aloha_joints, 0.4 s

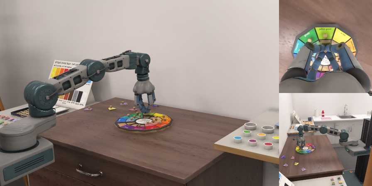R joints -12 27 68 28 -2 80 98, 767 -107 908, 7 -1 -100, -35 -94 -1, 7, tips 0 -13 156, 13 0 156, 0 13 156, -13 0 156. Torso joints 585. Base. Camera -853 -1314 1508, 77 59 -25, 60 -80 -5
[-0.212, 0.476, 1.181, 0.492, -0.040, 1.400, 1.706, 0.05, 0.000, -0.013, 0.156, 0.013, 0.000, 0.156, 0.000, 0.013, 0.156, -0.013, 0.000, 0.156, 0.585, 0.000, 0.000, 0.000]

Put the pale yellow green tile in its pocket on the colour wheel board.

[-0.227, 0.493, 1.199, 0.509, -0.032, 1.366, 1.704, 0.00, 0.000, -0.006, 0.152, 0.001, 0.000, 0.150, 0.000, 0.001, 0.150, 0.000, 0.000, 0.149, 0.585, 0.000, 0.000, 0.000]
